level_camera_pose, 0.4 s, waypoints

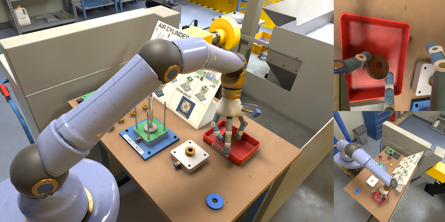R 220 603 592, 0 94 -34, -95 -10 -30, 83, tips 0 -47 147, 71 41 147, -18 10 146. Base. Camera 646, 2 64 77, 100 -3 0
R555651398500594466405490470083t500500500i500500500m500500500 B500500500

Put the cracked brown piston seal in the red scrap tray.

R555652398501594466405490470068t500504499m503496499
